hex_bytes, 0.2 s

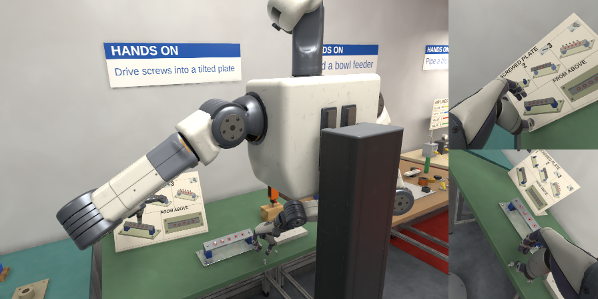R 116 636 862, -6 100 7, -79 -9 60, 21, tips 16 29 124, 23 64 125, 7 65 125, -9 40 66, -22 39 60. L -375 506 945, -16 91 39, 32 42 -85, 50, tips 15 -14 124, 23 -79 126, 6 -79 125, -10 -40 66, -21 -39 59. Base. Camera 701, -1 26 97, 100 5 0

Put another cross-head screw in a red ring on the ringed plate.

7E87BA84185482F7E6C8D8008008008008008008008008008008008008008008008008008008008008007A0800800800800800800800800800800800800800800800800800800
